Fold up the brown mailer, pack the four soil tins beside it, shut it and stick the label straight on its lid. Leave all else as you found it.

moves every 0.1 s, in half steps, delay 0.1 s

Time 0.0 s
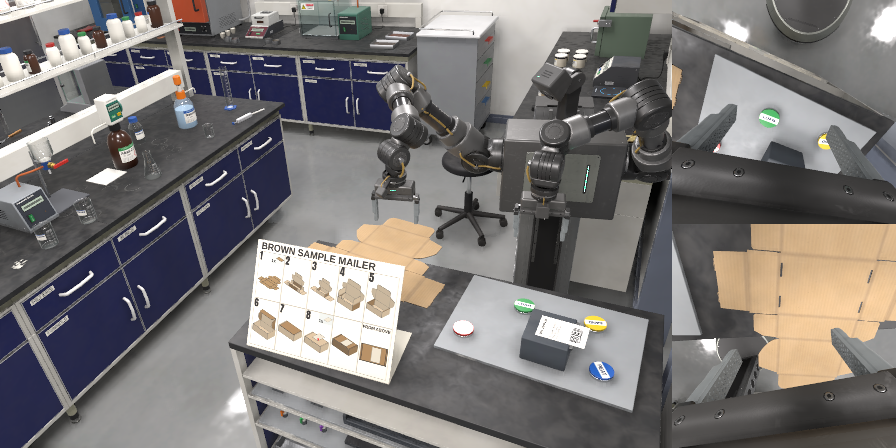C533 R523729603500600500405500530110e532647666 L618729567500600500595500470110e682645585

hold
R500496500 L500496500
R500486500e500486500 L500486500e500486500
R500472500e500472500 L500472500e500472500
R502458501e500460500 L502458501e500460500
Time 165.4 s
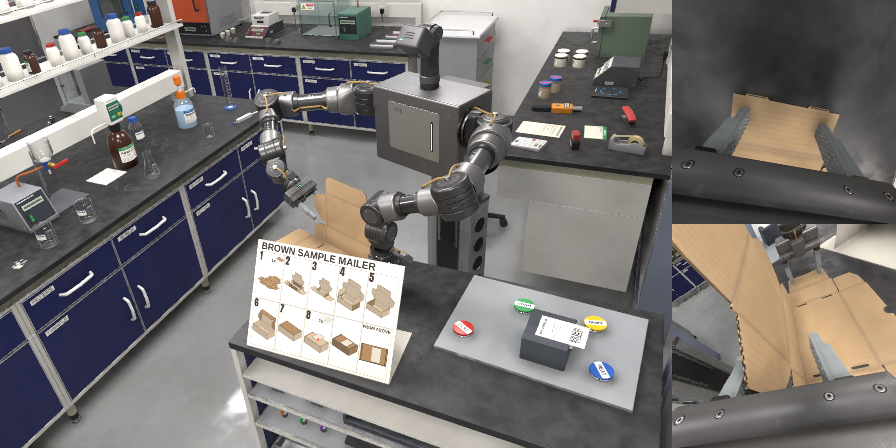C533 R465745650567547442430514430065e420685750 L510777580500600500426500432080e556681551

R504498504489500509500
R503500503493500507500
hold
hold
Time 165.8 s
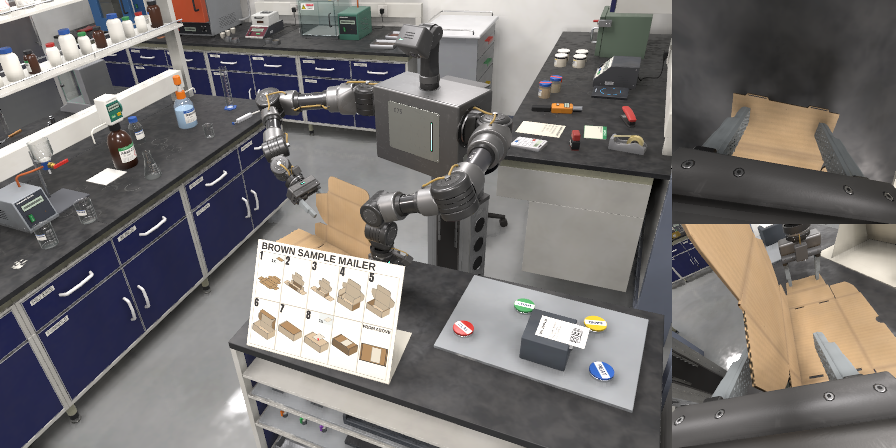C533 R466745652563547438429503430070e421685754 L510777580500600500426500432080e556681551

R500500497
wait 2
R494498503 L501506499
R488492510 L501496499
R480484519 L501482499
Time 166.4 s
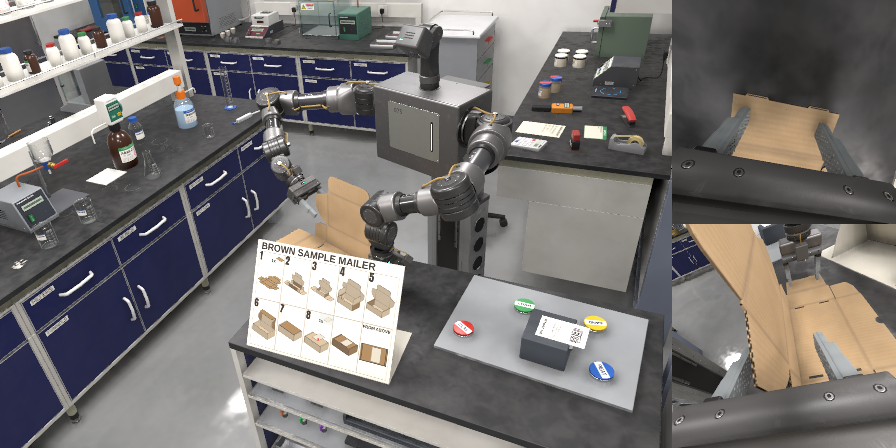C533 R466745652563548438429502430070e421685754 L510777580500600500426500432080e556681551

R473478527 L500466500500502500500
R463472537 L495462506500514500500
R456470541501500501506 L490466510500528500500
R446478537506498508500 L486478512499536499500
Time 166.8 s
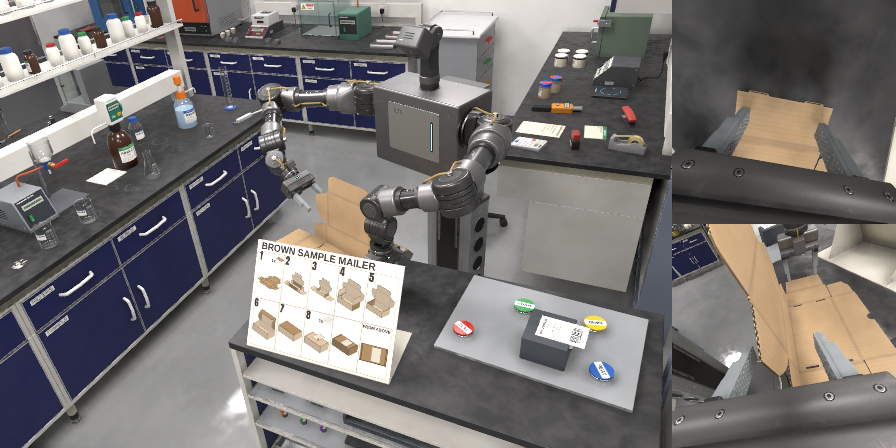C533 R461740657563548438429502430070e423682761 L510771580500600500424500435080e556677551

R442492528513496515514 L485486510499538499500
R441506514519496520500e494464480 L485494510500538500500
R446514502521496525507e489462462 L486494509501538501500
R450520495522494526500e484464452 L486494509500538500500
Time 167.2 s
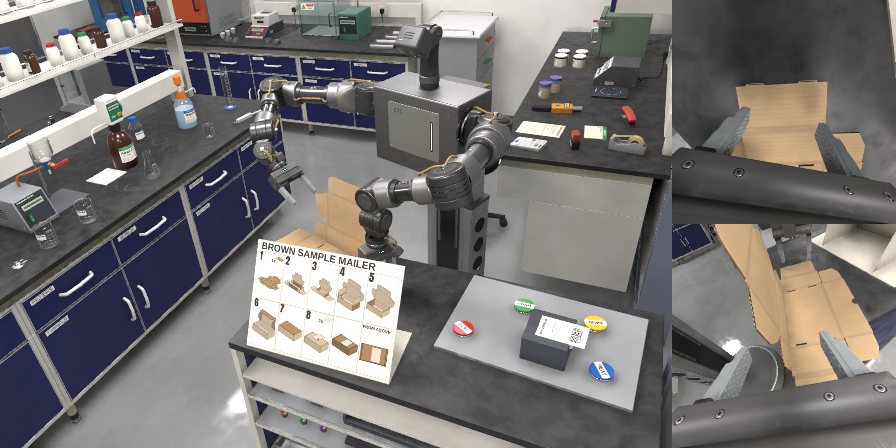C533 R449738664559558443430501429084e423677764 L507768583500600500409500458080e553674553

R453522492522494526508 L485496510500538500500
R454524493522496526500 L485498510500538500500e483490512
R454522490522496526507 L485494510500538500500
R457526485525496523500 L486496512500538500500
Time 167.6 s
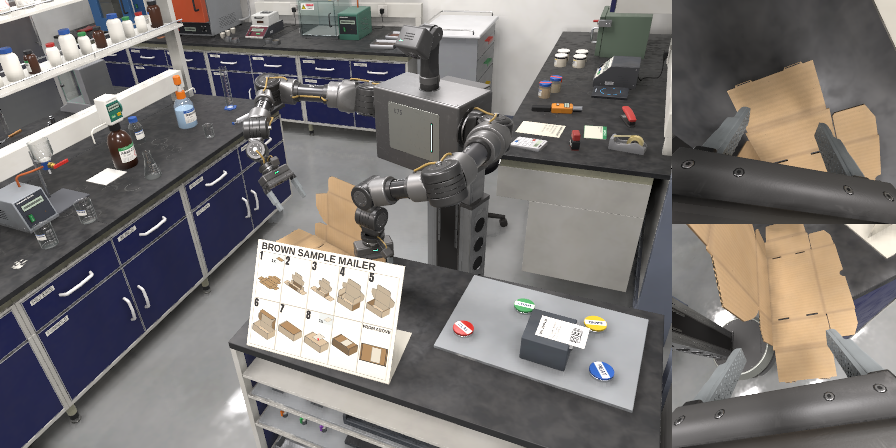C533 R439742663549575455432500426099e421670754 L504767585500600500401500484080e550672555

R461528477528496520504 L483496512500538500500
R468532464530496514500 L482498513500538500500
R476534456533498509500 L482498513500536500504
R487536450531502502500 L481498518500538500500
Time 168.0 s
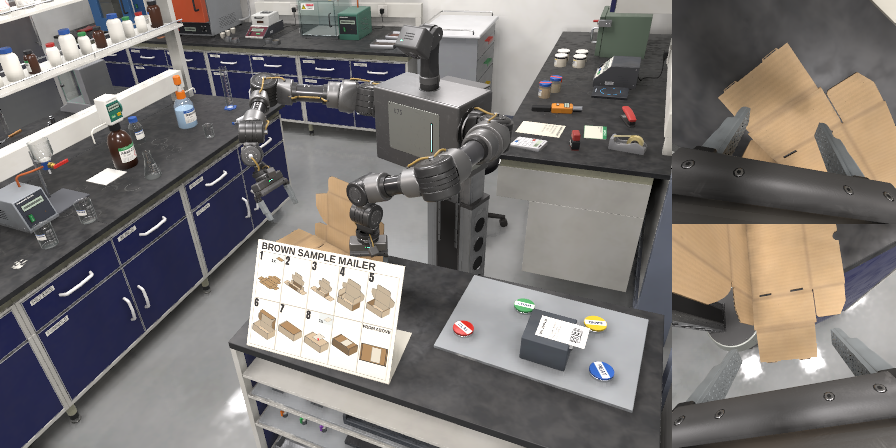C533 R430748658539588472434505425110e419665736 L500766588500600500401500512080e546670558

R497536445530502497500 L478500523500538500500
R499538445530504495500 L476500529500538500500
R501536443528504493500 L472502534500536500503
R505538445527504492500 L466502539500534500500
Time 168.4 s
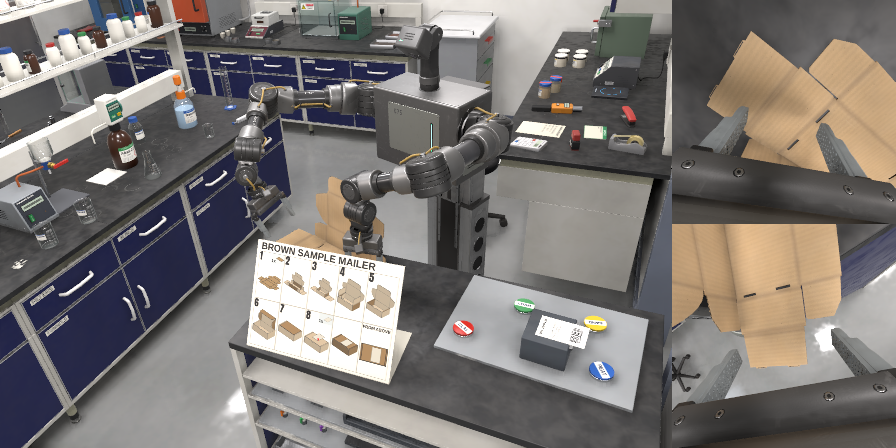C533 R428755647540591492434523429110e421666708 L496766592500600500408500538084e541670562

R506540446524502492500 L465504544500530500505
R508548453518502495500 L465504547500526500500e459498538
R511554464511502500500 L466506548501520501504e462498538
R512554475506502500500 L467508551501518501500
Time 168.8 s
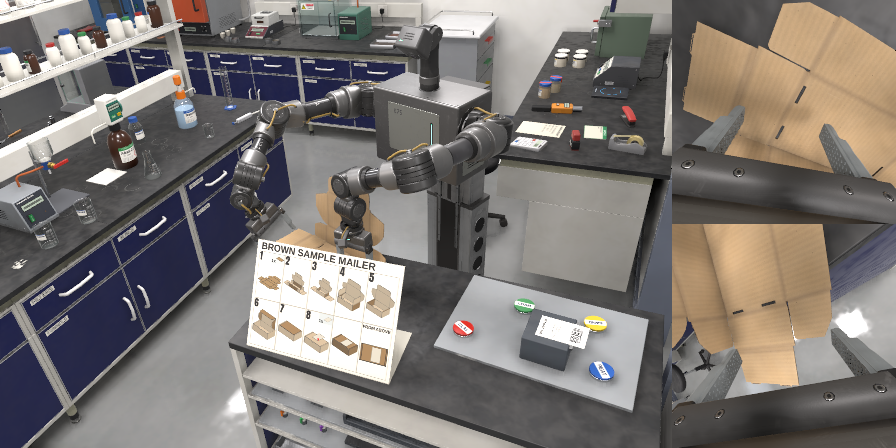C533 R429764636545589507434538435110e432674681 L489766601501600500418501558092e532670569

R511550485 L467512551500518500503
R507536490 L466514548500518500500
R504524493 L468518544500516500500
R504512496 L478526529499512501500
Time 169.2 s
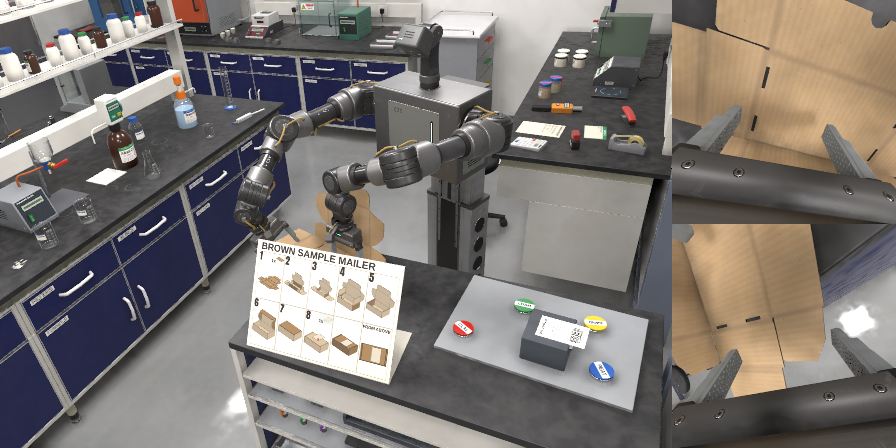C533 R432774632546589509434540437110e437682673 L482769611501600500427500568099e524671578

L491534513
L499530504
L500520500
L500510500
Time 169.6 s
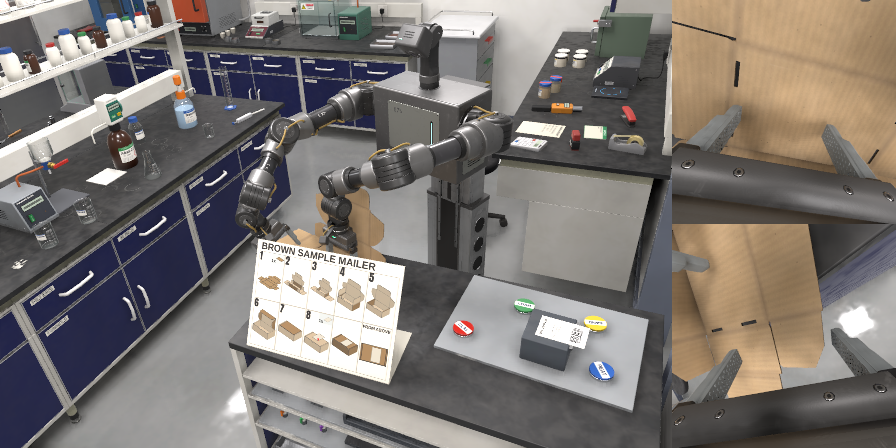C533 R432775632545589508434540437110e437683673 L479775615500600500431500572099e521676583

L500504500
hold
hold
hold
hold
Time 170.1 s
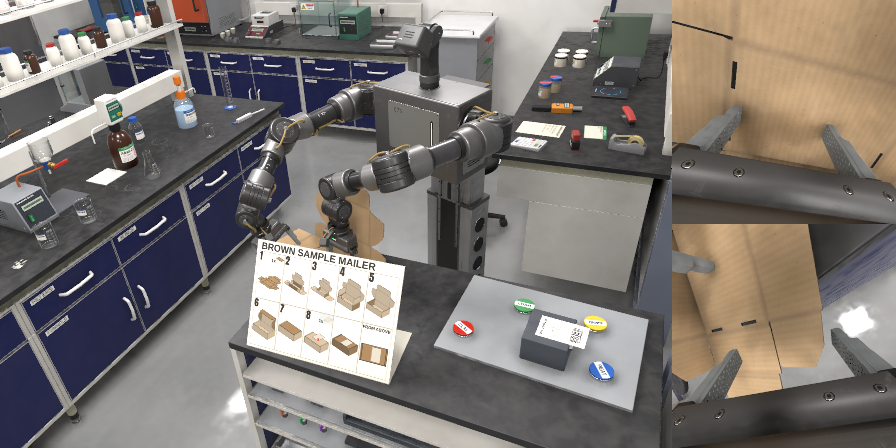C533 R432775632545589508434540437110e437683673 L479776615500600500430500572099e521677583

R499500501
hold
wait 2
L500502500
L500508500
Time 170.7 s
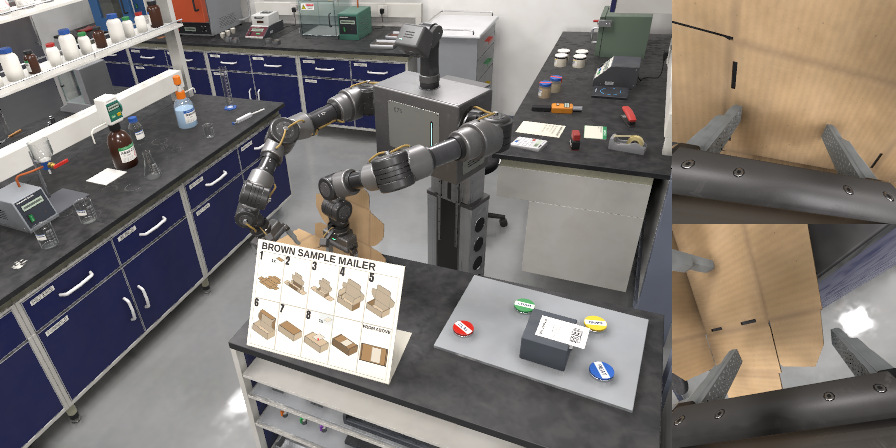C533 R432775632545589508434540437110e437683673 L479776615500600500430500572099e521677583

L500512500
L501516501
R500500500
hold
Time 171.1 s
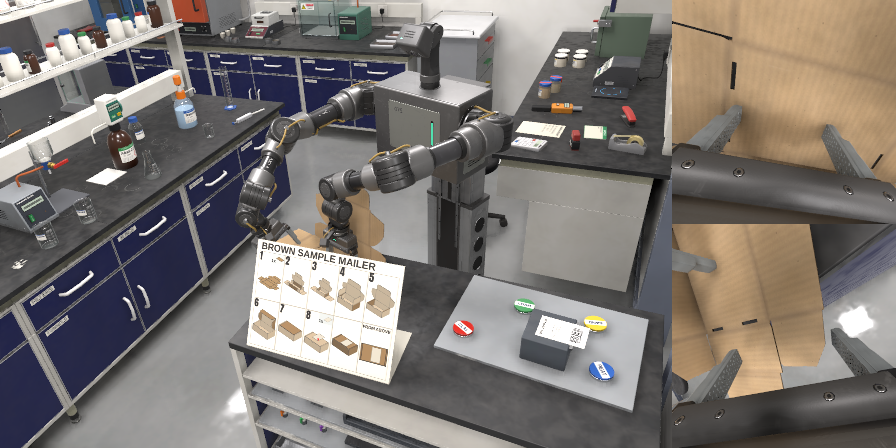C533 R432775632545589508433540437110e437683673 L479777615499600499430500572099e521677583

L501514501
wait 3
R500502497
R503502494
R507502493
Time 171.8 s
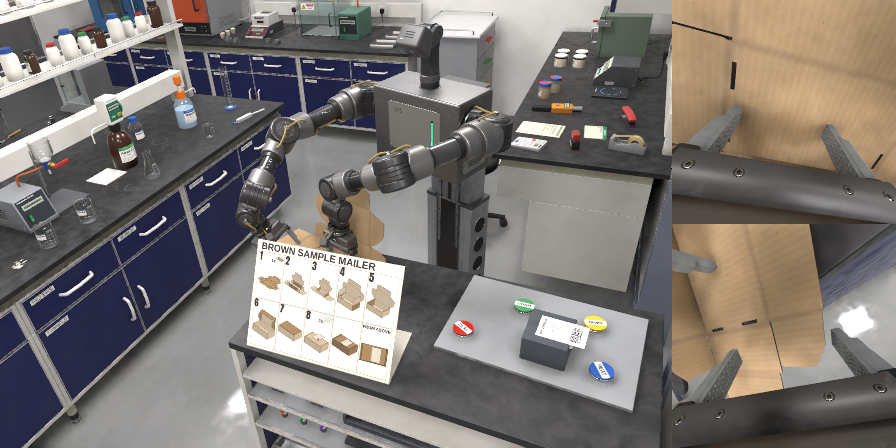C533 R432775632545589508433540437110e437683673 L479777615499600500430500572099e521677583

R507502493
R507502493
R508502491
R508502491
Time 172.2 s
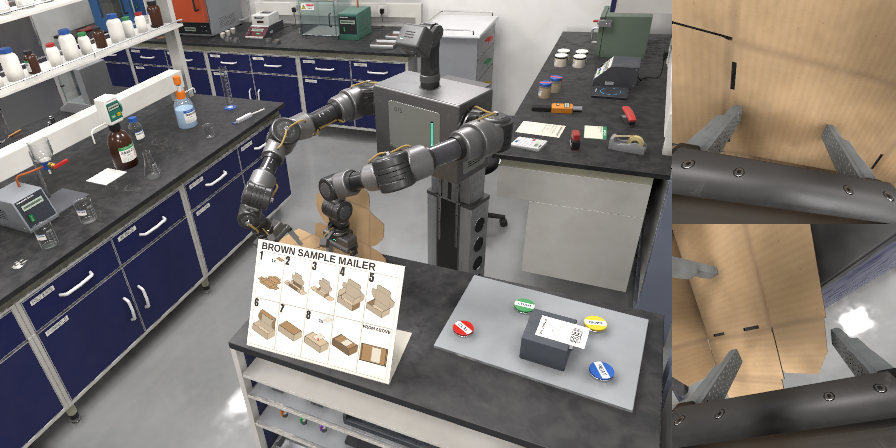C533 R434775631545589508433540437110e438684672 L479777615499600500430500572099e521677583

R507502493
R505502491
R507502490
R507504490
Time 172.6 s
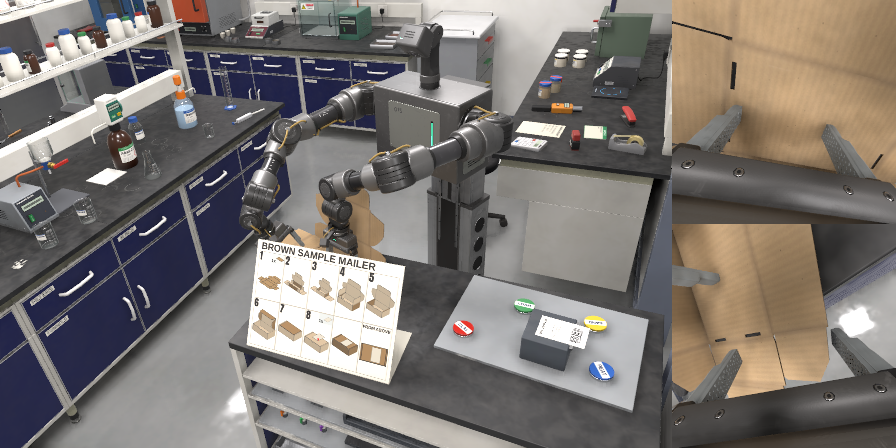C533 R436776629545589508433540437110e439684671 L479777615499600500430500572099e521677583

R507504493
R507502493
R505502491
R505502491
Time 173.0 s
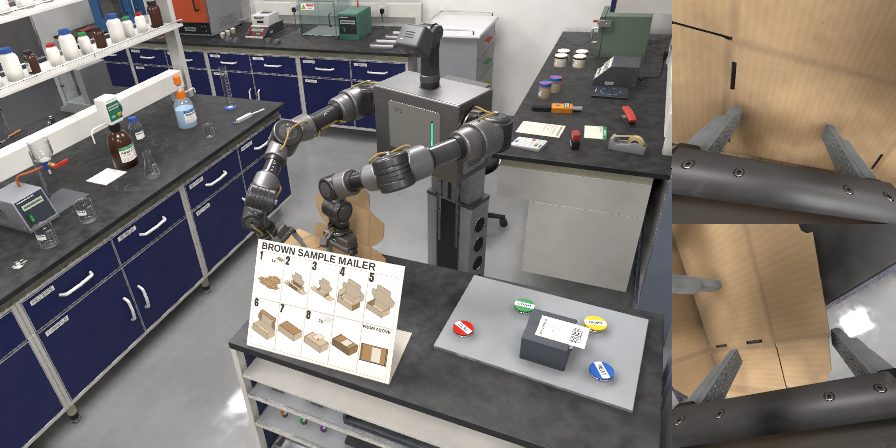C533 R438776627545589508434540437110e440684670 L479777615500600500430500572099e521677583

R505502491
R507502493
R507502493
R507502493
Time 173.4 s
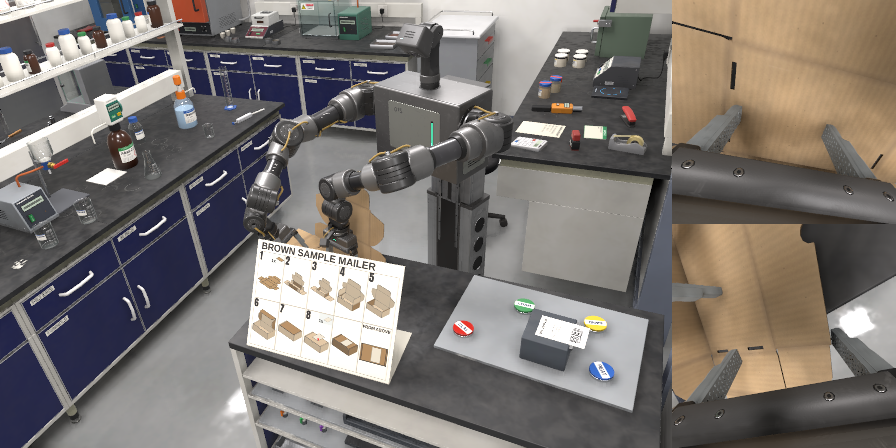C533 R439776626545589508433540437110e440685669 L479777615500600500430500572099e521677583

R507502490
R505502491
hold
hold
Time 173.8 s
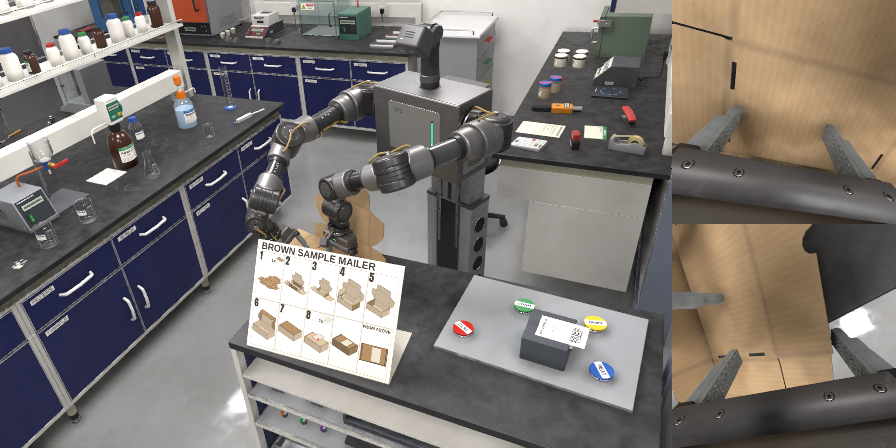C533 R441776624545589508433540437110e441685668 L479777615500600500430500572099e521677583

hold
hold
hold
R496502499
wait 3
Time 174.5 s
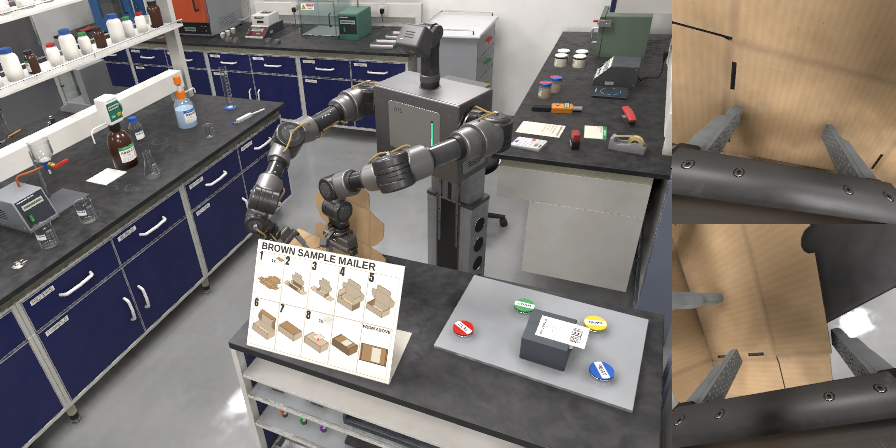C533 R440777624545589508433540437110e442685668 L479777615500600500430500572099e521677583

R501502501
R503502503
R503500506
hold
R501496501
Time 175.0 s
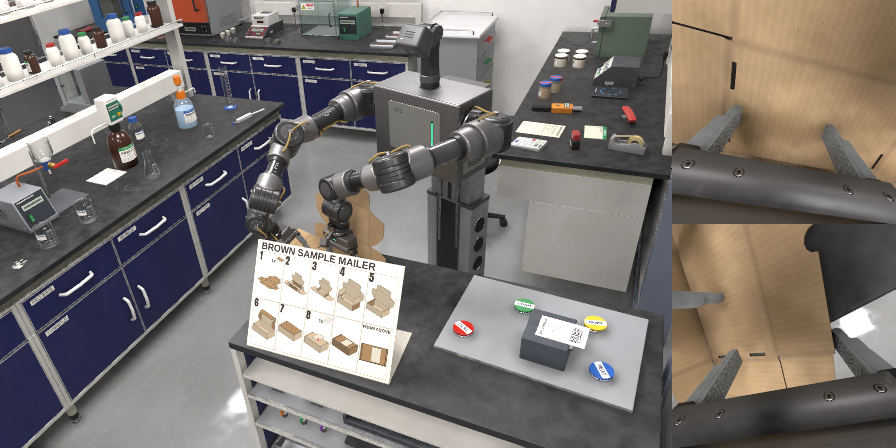C533 R441777625545589508433540437110e441685669 L479777615500600500430500572099e521677583

R500496500
R500494500
R500492500
R500490500
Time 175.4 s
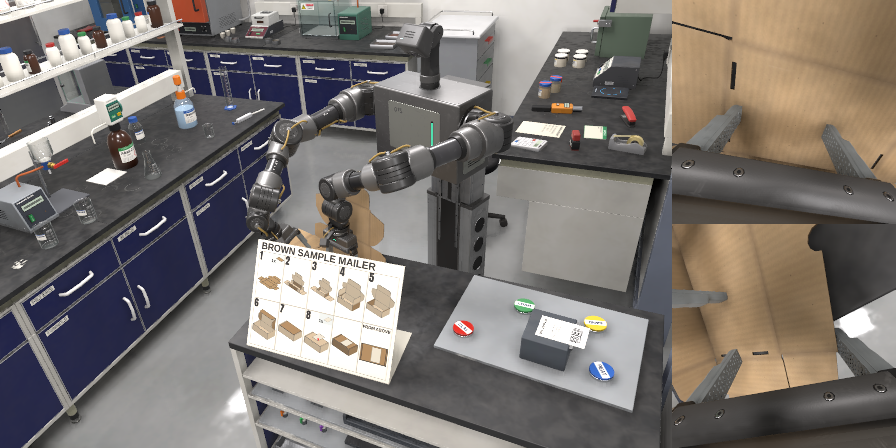C533 R441776625545589508433540437110e440684670 L479777615500600500430500572099e521677583

R500490500
R501490501
R501488501499500501500
R501490501
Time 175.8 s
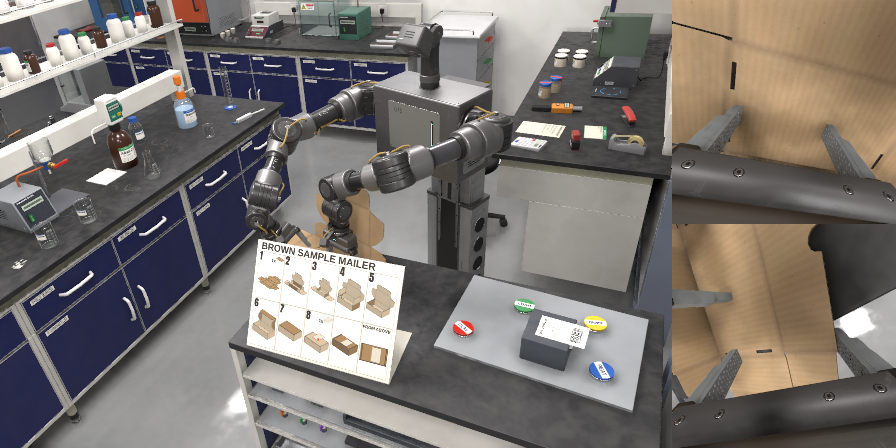C533 R441774625545589508433540437110e439682670 L479777615500600500430500572099e521677583

R501492501497498503500
R503492503496498504500
R503490503495498506500
R504490501496498507500
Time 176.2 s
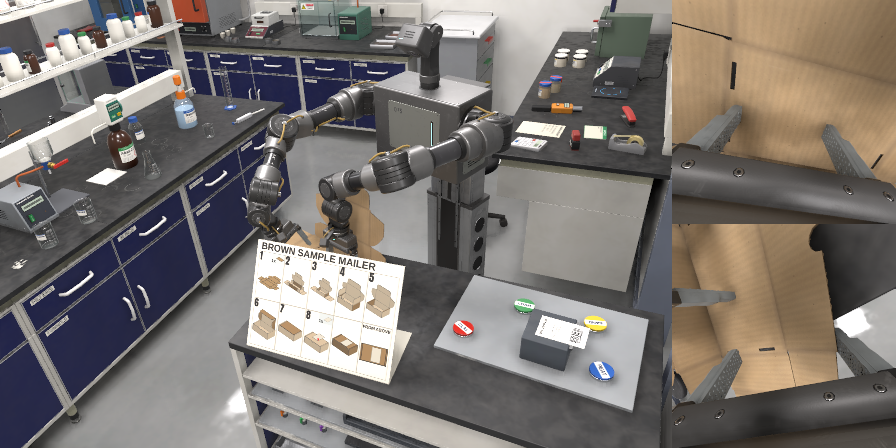C533 R442772626543590507433537436110e437680674 L479777615500600500431500572099e521677583

R504490501496498507500
R504492501497498509500 L500514500501500499500
R504492501497498509500
R506492503496498507500
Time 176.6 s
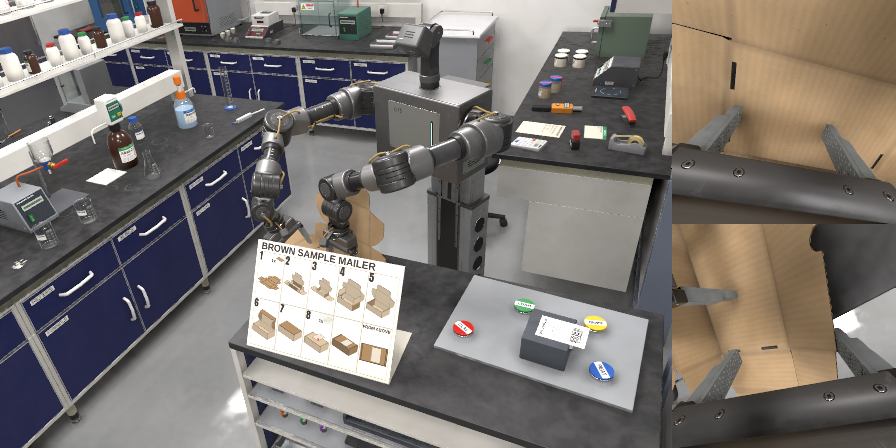C533 R442770627538592505431532435110e434678677 L479777615500600500431500572099e521677583

R506492503497498506500
R506492503497498506500
R504492504499498507500
R506494503497498506500
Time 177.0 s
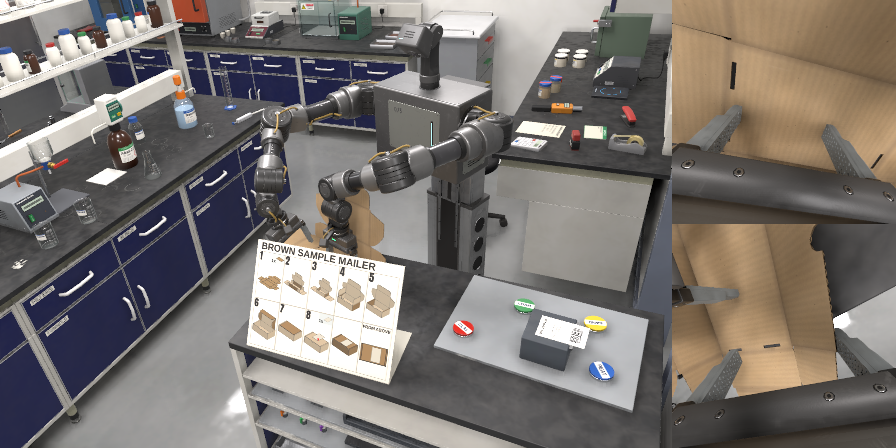C533 R443769627532594504430527434110e432676680 L479777615500600500431500572099e521677583

hold
hold
hold
R501500499500498500500
R501500501500498503500
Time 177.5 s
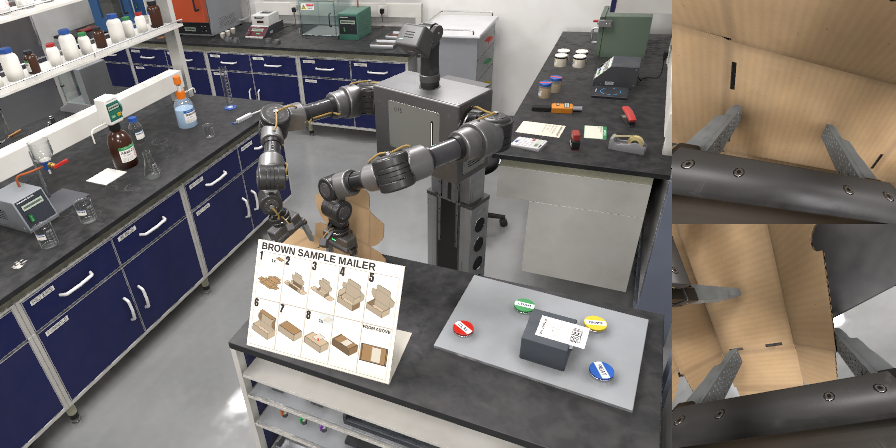C533 R443768628530595503429524433110e431675682 L479777615500600500431500572099e521677583

R503498503499498504500e499488504
R504496504499498504500
R506496505499498504500
R507496504497498506500
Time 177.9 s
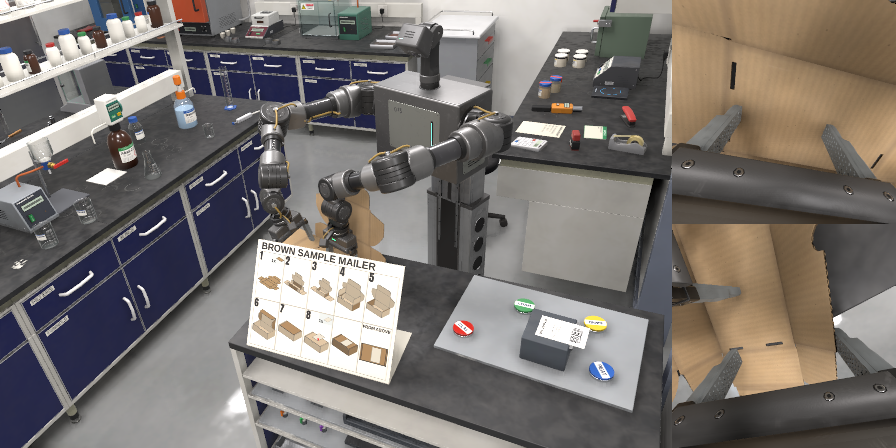C533 R444768628527596503429522433110e431673682 L479777615500600500431500572099e521677583

R507498504499498507500
R509498505499498507500
R509498505499498507500
R509498505499498507500
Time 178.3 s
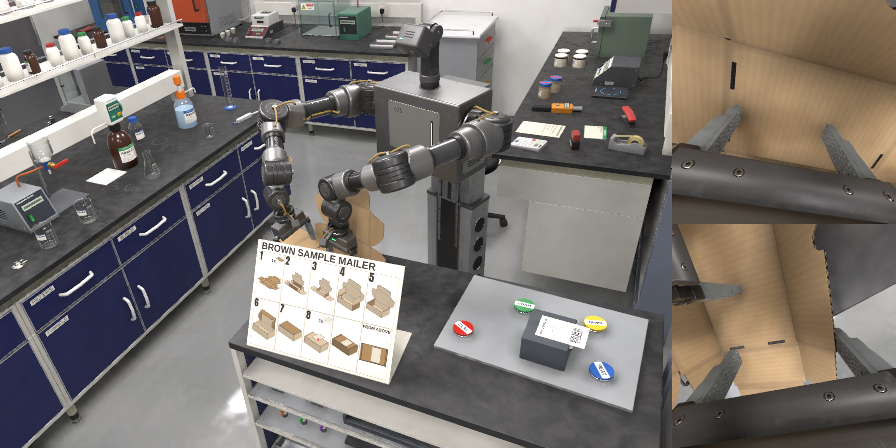C533 R445767629522598502428517432110e430672684 L479777615500600500431500572099e521677583

R507500504499498507496
R506500503497498506500
R504500501497498506500
R506500503499498507496
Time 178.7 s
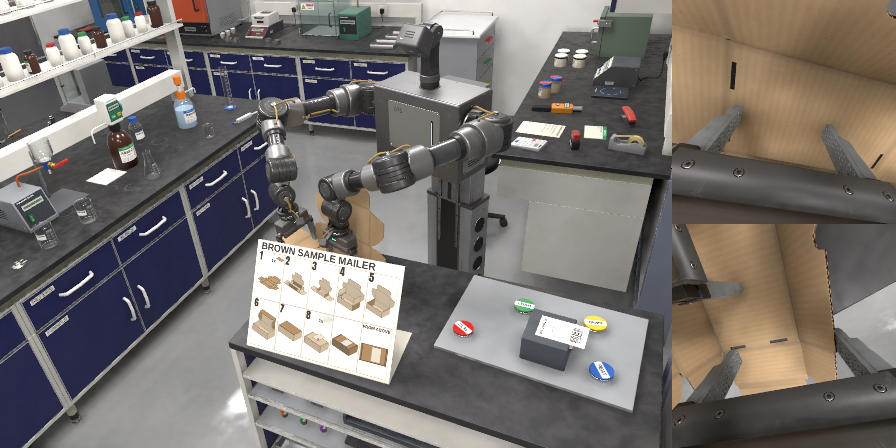C533 R446766630516599500428512432107e430670685 L479777615500600500431500572099e521677583

R504500501499498507500
R504502501499498507496
R503500500499498507500
R503500500499498507496
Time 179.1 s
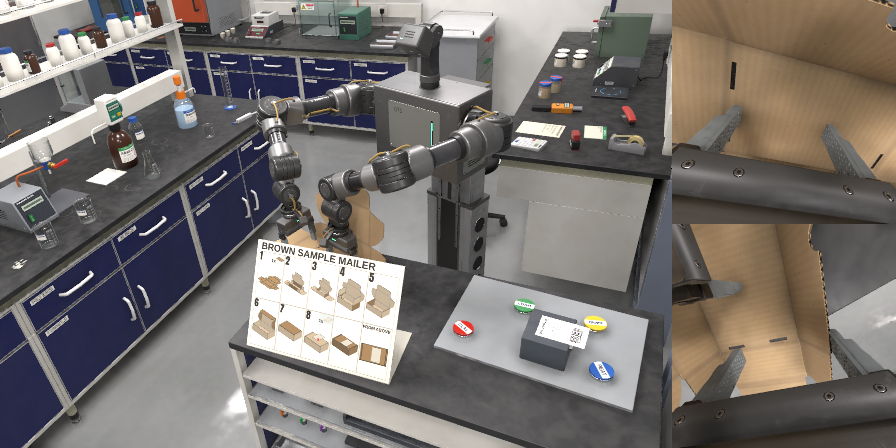C533 R446766630510599499427506432100e430669685 L479777615500600500431500572099e521677583

R503500500499498507500
R504500501499498507496
R503498500499498507500
R503500500499498504496
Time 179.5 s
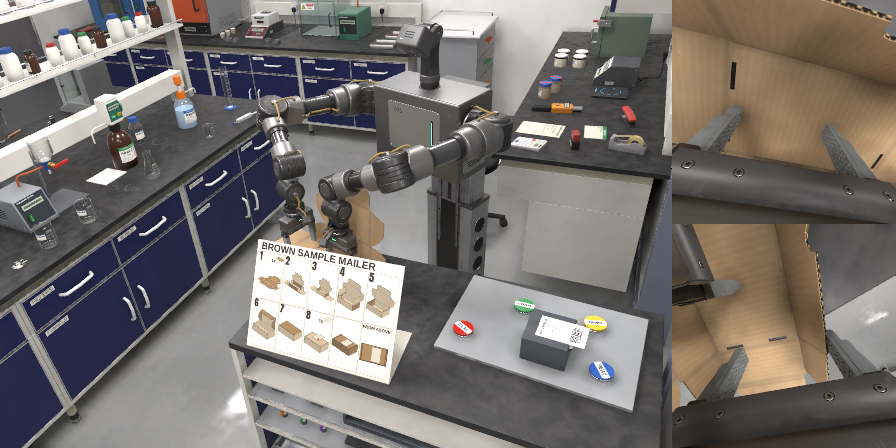C533 R446766631504600498428502431093e430668685 L479777615500600500431500572099e521677583

R501500501499498504500
R503500503502500504496
R503498503503500503500
R503498503503500503496
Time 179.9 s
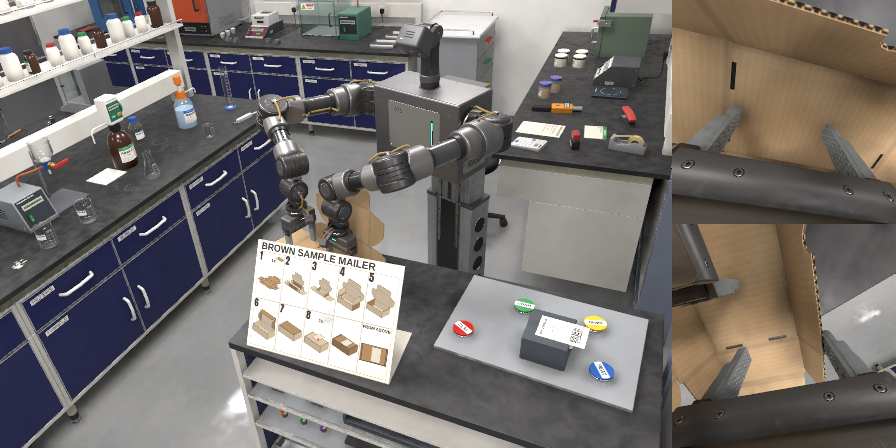C533 R446765631500600497428499431086e430668684 L479777615500600500431500572099e521677583

R503500503503498503500
R503500503503498500496
R501500501503500500500
R501502501500500500496
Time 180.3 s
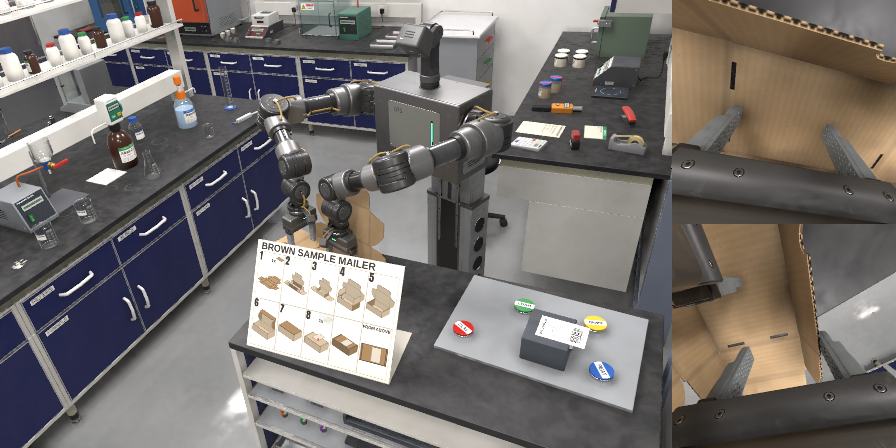C533 R447765632499600499428499431079e431667683 L479777615500600500431500572099e521677583

R500502500
R500502500500500500496
R500502500501500499500
R501502501501500499496
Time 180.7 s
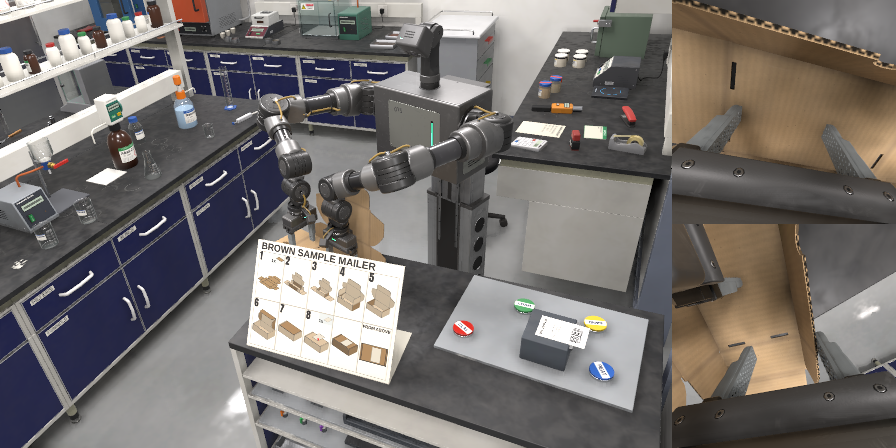C533 R447765632498600499428498431072e431667683 L479777615500600500431500572099e521677583

hold
R501502501500498500496
hold
R500502500501500499496
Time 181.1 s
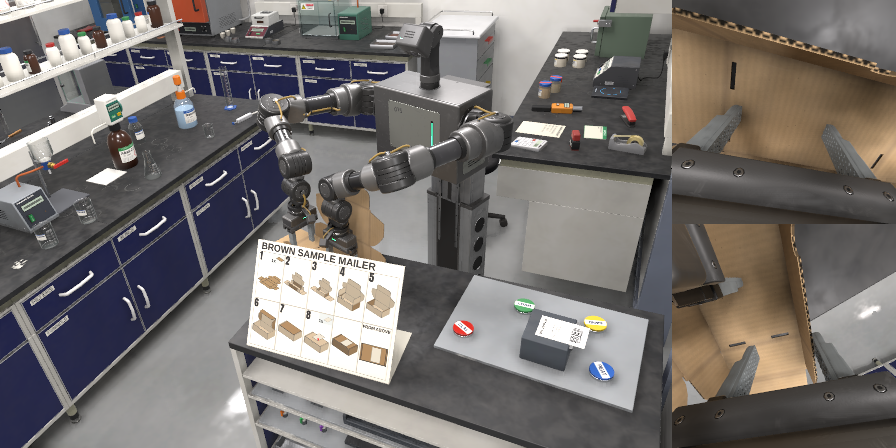C533 R447764632499600499428498431065e431667683 L479777615500600500431500572099e521677583

hold
R500504500500500500496
hold
R500504500501500499496
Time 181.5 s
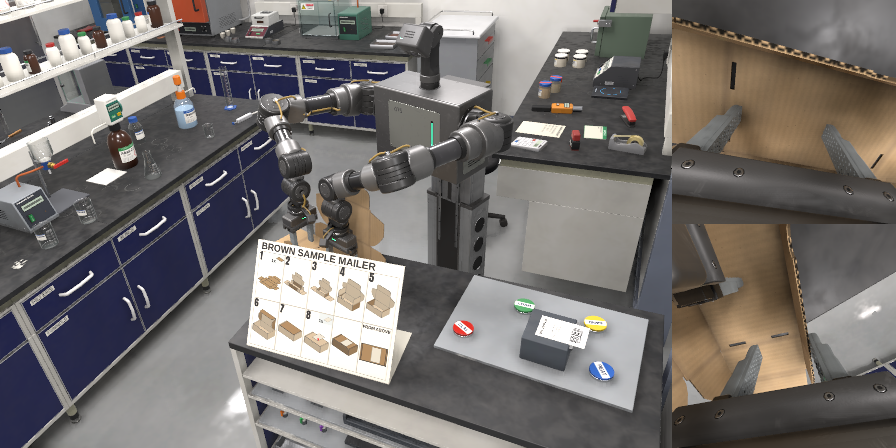C533 R447764632499600499428499431057e431667683 L479777615500600500431500572099e521677583

hold
R500504500501498499496
hold
R501504501500500500500
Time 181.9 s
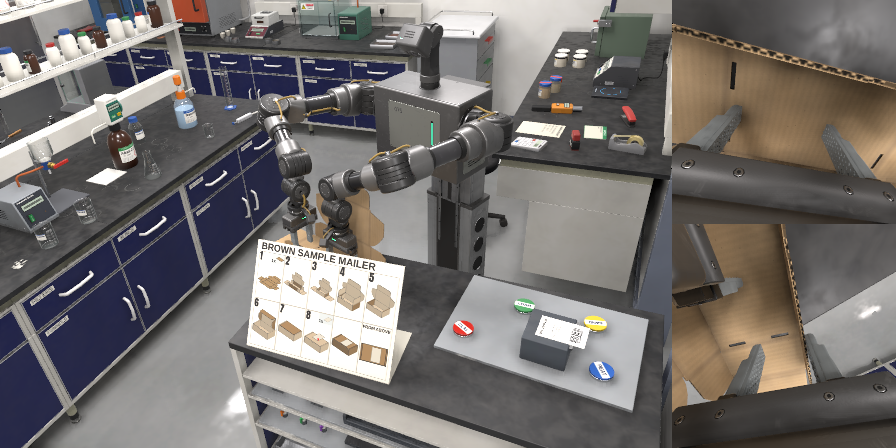C533 R447764632499600500428499431050e431667683 L479777615500600500431500572099e521677583

hold
R501502501501500499496
hold
R500502500501500499496
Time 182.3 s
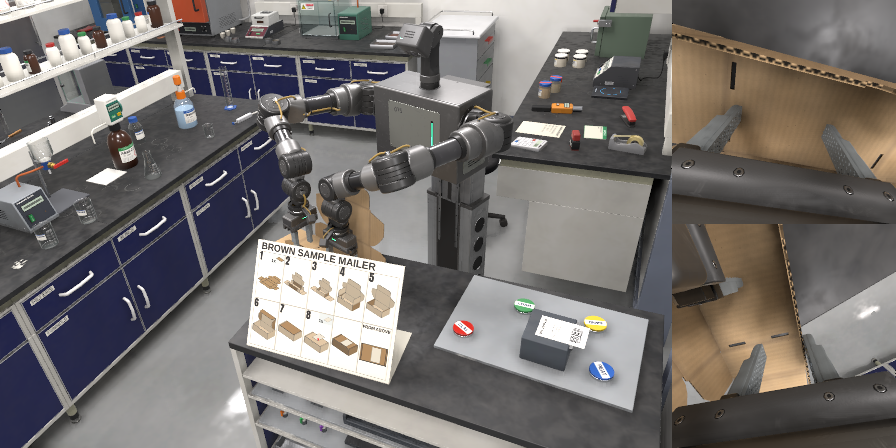C533 R447764632499600499428498431047e431667683 L479777615500600500431500572099e521677583

hold
R501504501500498500496
hold
R501504501501500499496
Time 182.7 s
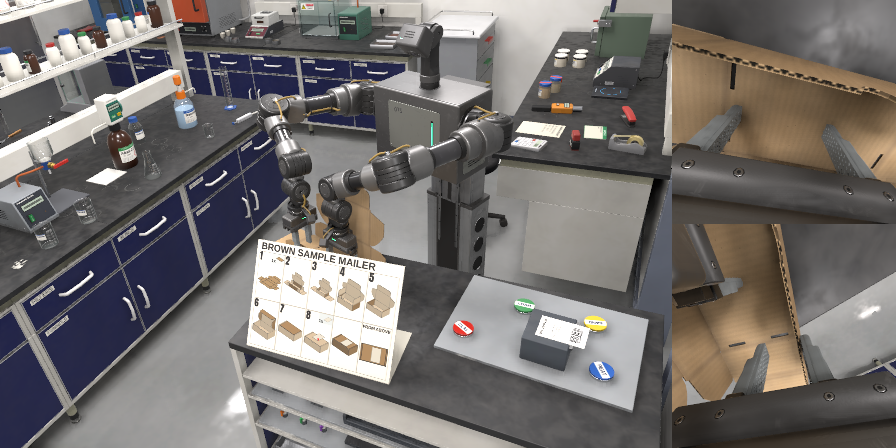C533 R447764632499600499428498431040e431667683 L479777615500600500431500572099e521677583

hold
R501504501
R503506503
R506506505
